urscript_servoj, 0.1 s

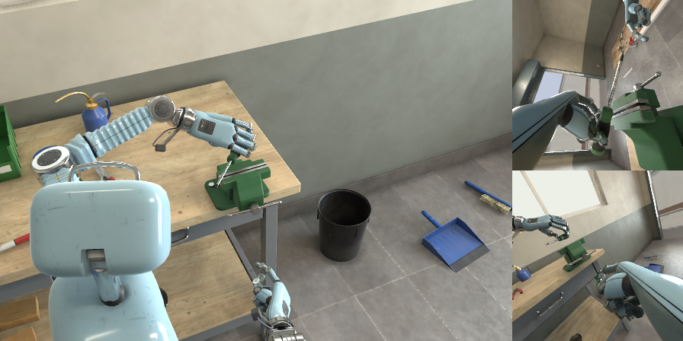R joints 42 31 -67 108 52 -23 65, 345 206 13, -60 65 -46, 76 65 -8, 0, tips 34 119 86, 32 166 127, 6 63 69, -10 58 63, -22 57 56. L joints -25 80 37 91 117 -49 -88, 456 547 181, 47 44 -76, -68 73 0, 25, tips 17 -69 128, 26 -111 128, 7 -111 128, -11 -105 122, -28 -108 106. Torso joints 420. Camera 43 -554 1116, 30 69 -66, 92 -40 -1
servoj([0.7290, 0.5335, -1.1653, 1.8863, 0.9042, -0.3993, 1.1407]) # right
rq_move(255) # right
set_thumb([0.034, 0.119, 0.086]) # right
set_index([0.032, 0.166, 0.127]) # right
set_middle([0.006, 0.063, 0.069]) # right
set_ring([-0.010, 0.058, 0.063]) # right
set_little([-0.022, 0.057, 0.056]) # right
servoj([-0.4402, 1.3929, 0.6514, 1.5861, 2.0338, -0.8475, -1.5408]) # left
rq_move(196) # left
set_thumb([0.017, -0.069, 0.128]) # left
set_index([0.026, -0.111, 0.128]) # left
set_middle([0.007, -0.111, 0.128]) # left
set_ring([-0.011, -0.105, 0.122]) # left
set_little([-0.028, -0.108, 0.106]) # left
set_torso([0.420])

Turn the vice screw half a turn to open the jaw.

servoj([0.7441, 0.5393, -1.1852, 1.8809, 0.9017, -0.3821, 1.1567]) # right
set_thumb([0.034, 0.119, 0.085]) # right
set_index([0.032, 0.167, 0.127]) # right
set_middle([0.006, 0.063, 0.068]) # right
set_little([-0.021, 0.057, 0.056]) # right
servoj([-0.3261, 1.4090, 0.5143, 1.5329, 2.0876, -0.8466, -1.6189]) # left
rq_move(232) # left
set_thumb([0.019, -0.088, 0.122]) # left
set_index([0.024, -0.097, 0.125]) # left
set_middle([0.007, -0.103, 0.126]) # left
set_ring([-0.011, -0.106, 0.122]) # left
set_torso([0.421])
